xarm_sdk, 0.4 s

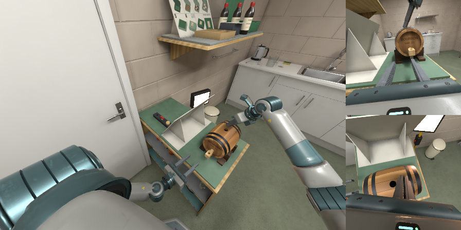R 724 33 225, 27 38 -88, 82 -58 0, 4. L 466 136 80, 96 -27 -11, -26 -96 5, 56. Base. Camera 122 47 738, 62 42 -66, 56 -83 0
right.set_servo_cartesian([723.7, 33.4, 225.2, 179.9, -28.2, 54.7])
right.set_gripper_position(25)
left.set_servo_cartesian([466.4, 135.8, 80.4, 156.5, -83.2, 8.0])
left.set_gripper_position(370)
base.move(0.0, 0.0, 0.0)

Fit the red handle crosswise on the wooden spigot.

right.set_servo_cartesian([723.3, 33.6, 217.1, 180.1, -27.5, 54.6])
right.set_gripper_position(47)
left.set_servo_cartesian([454.8, 240.2, 65.5, 153.8, -69.9, 2.6])
left.set_gripper_position(403)
base.move(0.1, 0.0, 0.0)
